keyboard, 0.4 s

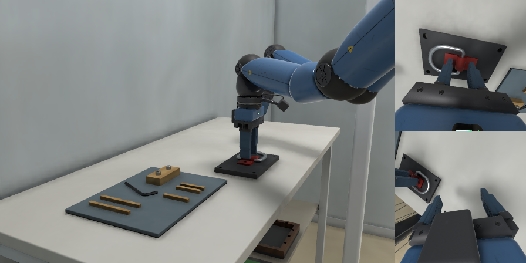R 178 226 1189, -36 89 -29, -25 20 95, 94. L 139 278 975, 0 100 0, -48 0 -88, 36. Camera 1159, 0 22 98, 100 0 0

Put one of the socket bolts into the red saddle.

L> a17 r31 s9 q5
